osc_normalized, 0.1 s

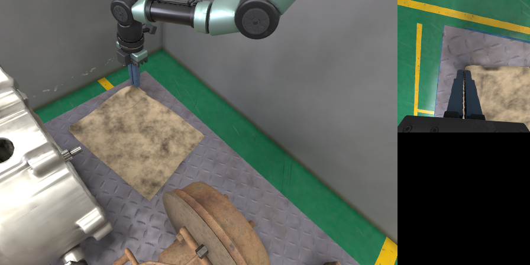R 401 -145 37, 1 0 -100, -78 63 -1, 2. Camera 283 386 600, -13 -53 -84, -99 0 15

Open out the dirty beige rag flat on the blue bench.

[-0.052, 0.044, 0.109, 0.000, 0.000, 0.000, 1.00]
